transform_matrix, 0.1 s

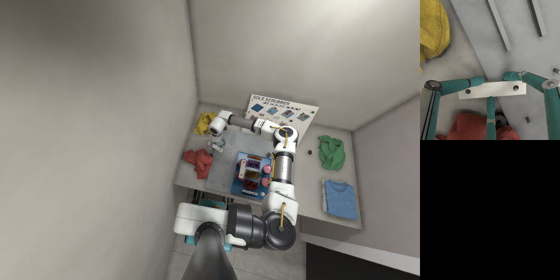R 489 42 806, 0 0 -100, -85 -52 0, 38, tips 0 -18 201, 28 16 202, -22 15 201. Base. Camera 45 5 1916, 40 7 -92, 16 -99 0
matrix: 0.523 -0.852 0.002 0.489 -0.852 -0.523 -0.004 0.042 0.005 0.001 -1.000 0.806; gripper: 0.038; thumb: 0.000 -0.018 0.201; index: 0.028 0.016 0.202; middle: -0.022 0.015 0.201
base: 0.000 0.000 0.000

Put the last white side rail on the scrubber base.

matrix: 0.523 -0.852 0.001 0.488 -0.852 -0.523 -0.001 0.042 0.001 0.000 -1.000 0.804; gripper: 0.023; thumb: 0.000 -0.016 0.199; index: 0.030 0.017 0.201; middle: -0.022 0.013 0.200
